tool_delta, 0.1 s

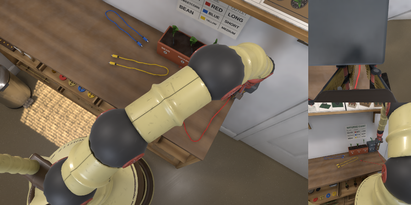R 399 926 381, 2 100 4, 86 1 -51, 21. Base. Camera 986, 3 94 34, 100 -4 0

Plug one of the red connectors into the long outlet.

R502500500500500500479
